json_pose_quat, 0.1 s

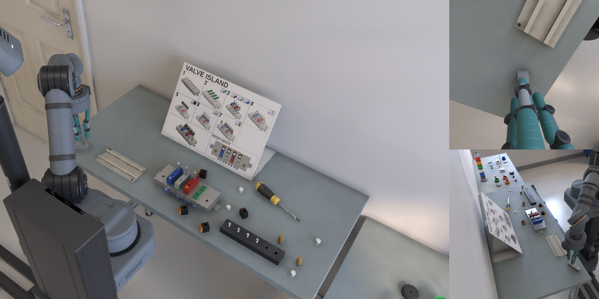R 351 443 931, -1 0 -100, -33 -94 0, 25. Base. Camera -434 -607 2087, 63 35 -69, 55 -83 7
{"arm": {"position": [0.351, 0.443, 0.931], "rotation": [0.000, 0.986, -0.168, -0.003], "gripper": 0.025}, "base": [0.000, 0.000, 0.000]}

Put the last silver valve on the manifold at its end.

{"arm": {"position": [0.351, 0.444, 0.917], "rotation": [-0.001, 0.986, -0.168, -0.002]}}
